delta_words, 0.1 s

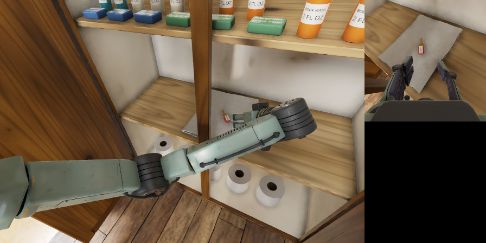R 161 476 453, -18 71 69, 98 13 13, 58. Camera 563, -7 71 70, 99 10 0

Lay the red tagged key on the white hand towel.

R right 22 up 10 near 46 tipnear 3 tipright 4 open 4
